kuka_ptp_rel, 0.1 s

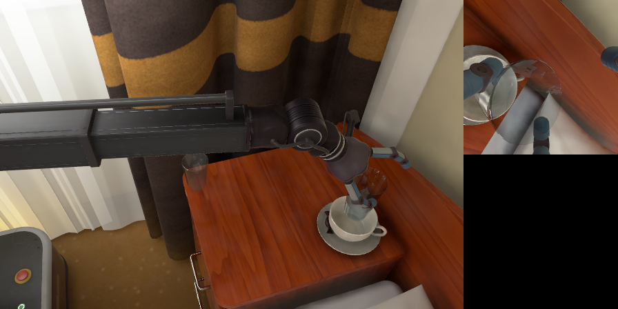R joints 12 221 233 0 -45 60, 1095 -228 740, 69 -15 -70, 16 -92 35, 93, tips 0 -48 147, 59 34 147, -40 24 147. Torso joints 433. Camera 660 -625 1384, 20 64 -75, 96 -29 0

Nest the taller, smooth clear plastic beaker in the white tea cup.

GRIP(77.6)
